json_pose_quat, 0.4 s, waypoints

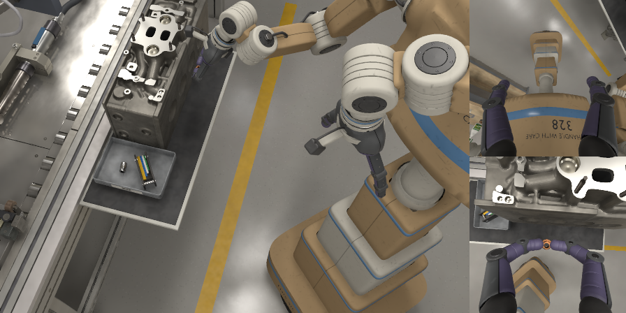R 345 -542 1086, 33 -31 -89, -68 -73 1, 9, tips 0 -15 130, 0 11 129. L 313 -25 1416, -18 0 -98, 0 -100 0, 126, tips 0 75 146, 0 -74 147. Camera 681 193 2117, -25 -39 -88, -86 50 2
{"right": {"position": [0.345, -0.542, 1.086], "rotation": [0.089, 0.905, -0.355, 0.217], "gripper": 0.009, "thumb": [0.000, -0.015, 0.130], "index": [0.000, 0.011, 0.129]}, "left": {"position": [0.313, -0.025, 1.416], "rotation": [0.001, -0.996, 0.000, 0.092], "gripper": 0.126, "thumb": [0.000, 0.075, 0.146], "index": [0.000, -0.074, 0.147]}}

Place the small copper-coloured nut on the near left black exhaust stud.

{"right": {"position": [0.363, -0.600, 1.139], "rotation": [0.076, 0.907, -0.369, 0.190], "gripper": 0.000, "thumb": [0.000, -0.012, 0.129], "index": [0.000, 0.006, 0.127]}, "left": {"position": [0.314, -0.024, 1.416]}}
